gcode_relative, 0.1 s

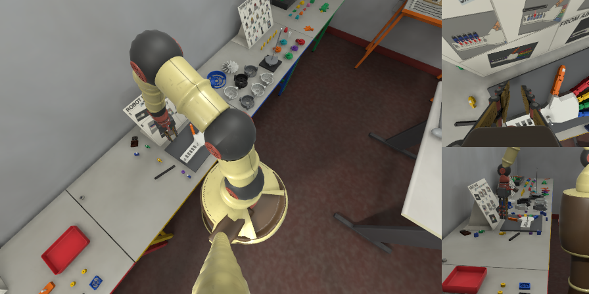R 536 -34 78, 0 -1 -100, -26 -97 1, 27. Camera 16 145 973, 26 -31 -91, -77 -64 0

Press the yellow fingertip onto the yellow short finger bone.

G91 G1 X-0.4 Y18.9 Z0.7 A0.0 B0.0 C2.4 S27.3
